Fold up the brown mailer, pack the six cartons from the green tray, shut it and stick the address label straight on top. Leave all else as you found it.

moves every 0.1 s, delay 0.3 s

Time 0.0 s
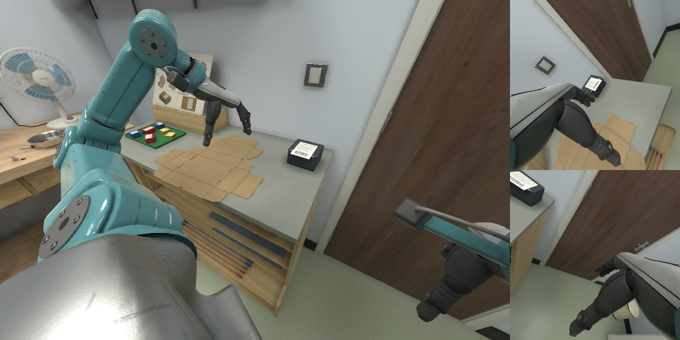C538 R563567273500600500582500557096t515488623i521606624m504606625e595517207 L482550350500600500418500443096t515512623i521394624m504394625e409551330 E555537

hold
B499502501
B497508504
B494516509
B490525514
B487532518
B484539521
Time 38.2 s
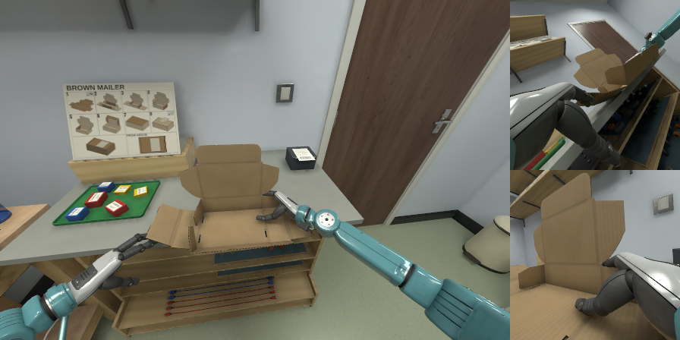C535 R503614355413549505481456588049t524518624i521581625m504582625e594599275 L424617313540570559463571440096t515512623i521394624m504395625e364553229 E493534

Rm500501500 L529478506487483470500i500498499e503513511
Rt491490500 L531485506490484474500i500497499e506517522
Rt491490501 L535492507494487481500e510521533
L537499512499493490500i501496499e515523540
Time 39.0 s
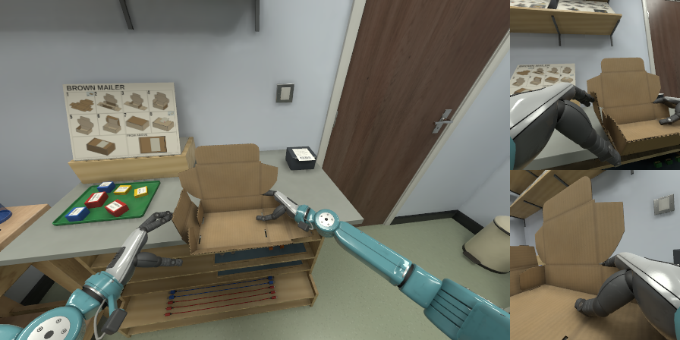C535 R503614355413549506480456587053t524517624i521584625m504585625e594599275 L450600318559553561527558423096t515512623i521393624m504393625e368560243 E493534

Rt491489500 L518497520486515527500e511450530
L516504513478512525500t501498501e522435537
L513510511472509522500i501501500e537424541
L508515509469503520500t500497501m500501500
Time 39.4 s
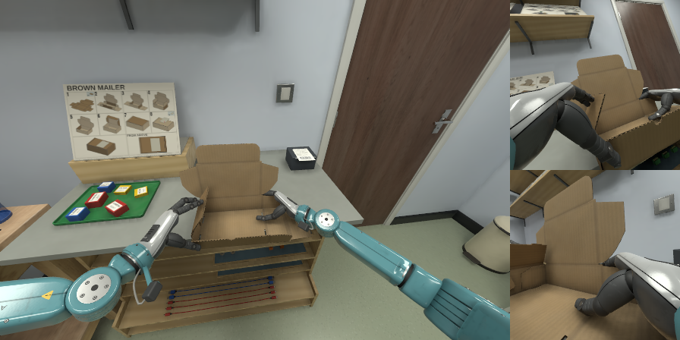C535 R503614355413549506480456587053t524517624i521585625m504586625e594599275 L462599329552569550495561421096t515514622i521392623m504393625e375551260 E493534

L504517507468497519500t500496501i500501500
L500517505473493519500m500502501e578434527
L497515503479490519500e566461519
L496516500483489519500t500497501m500503501e552482515
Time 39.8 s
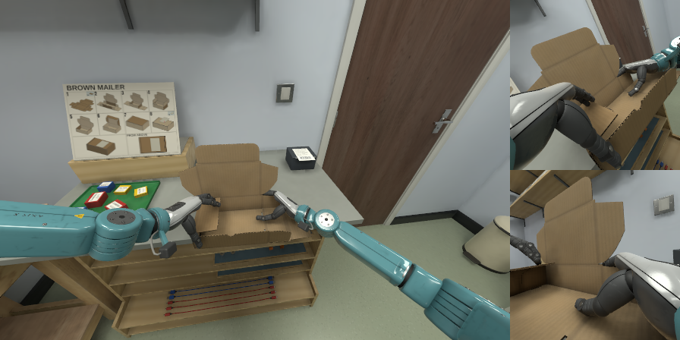C535 R503614355413549506480455587053t524517624i521585625m504586625e594599275 L466604331531594512473521406096t515514622i522394624m504392625e396519275 E493534

L497514498488492514500e535492510
Lt500496502e517498505
L498504500498499502500
hold
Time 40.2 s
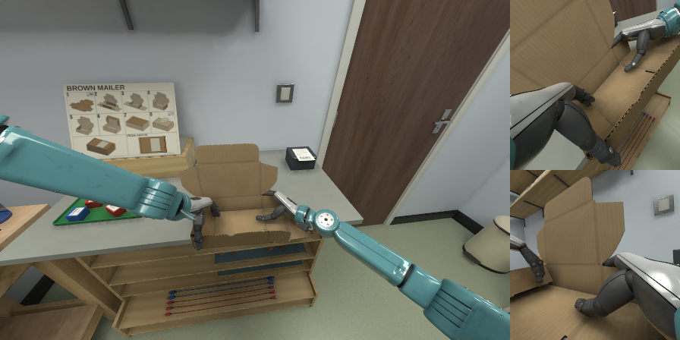C535 R503614355413549506481455587053t524517624i521585625m504586625e593599275 L465609331508599489482490402096t515513622i522394624m505392625e415509281 E493534

L498503501t501495501m499502500
hold
Lm498502501
hold
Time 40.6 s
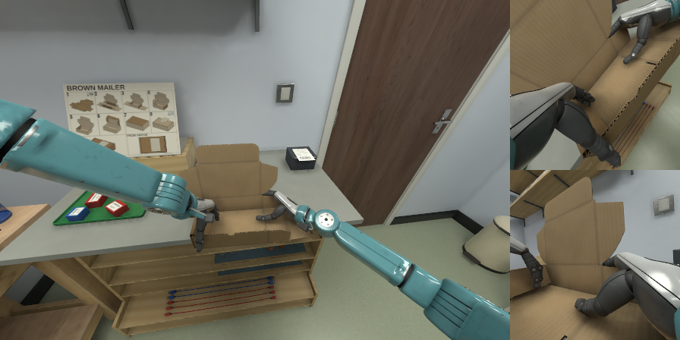C535 R503614355413549506481455587053t524517624i521585625m504586625e594599275 L465611330503599484485485402096t515512623i522394624m505393625e419508282 E493534

L498503501499499500500
Lm499502500
hold
Lt499498500
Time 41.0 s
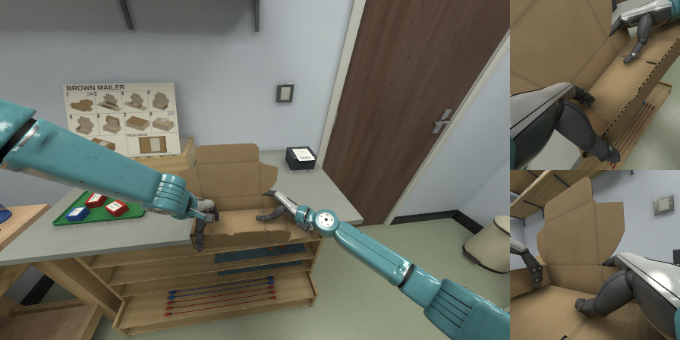C535 R503614355413549506481455587053t524517624i521585625m504586625e594599275 L465611330503599484485485402096t516509623i522394624m504394626e419508282 E493534

hold
Lm499501500
hold
L499502500
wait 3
